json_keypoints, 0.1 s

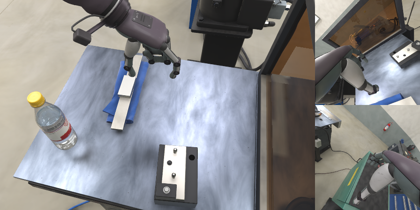R 475 -327 465, 0 0 -100, 100 0 0, 114, tips 15 -24 137, 21 109 141, 4 109 141, -13 110 136, -28 111 118. L 408 612 208, 7 0 -100, -99 -10 -7, 53, tips 15 6 140, 15 -89 141, 7 -35 80, -9 -32 70, -22 -32 62. Camera 518 250 639, -15 54 -83, 97 23 -2
{"right": {"points": [474.8, -327.1, 584.7, 407.5, -327.2, 464.8, 541.7, -327.2, 464.6], "thumb": [15.0, -24.4, 137.4], "index": [21.1, 109.2, 140.6], "middle": [3.9, 109.5, 140.5], "ring": [-12.6, 110.0, 135.9], "little": [-28.1, 111.1, 118.2]}, "left": {"points": [399.1, 612.3, 327.9, 371.4, 608.8, 205.6, 443.8, 616.2, 210.8], "thumb": [14.8, 5.9, 139.7], "index": [14.6, -89.4, 140.7], "middle": [6.7, -34.8, 79.7], "ring": [-8.7, -32.2, 69.7], "little": [-22.3, -31.7, 62.1]}}

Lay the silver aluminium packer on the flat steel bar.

{"right": {"points": [474.7, -326.9, 584.8, 407.5, -326.8, 464.9, 541.7, -326.8, 464.7]}, "left": {"points": [401.0, 611.7, 329.4, 373.5, 608.1, 207.1, 445.6, 615.3, 212.3], "thumb": [15.5, 6.0, 139.6], "index": [14.6, -89.5, 140.7], "middle": [6.7, -34.7, 79.3], "ring": [-8.7, -32.2, 69.8], "little": [-22.5, -32.3, 61.9]}}
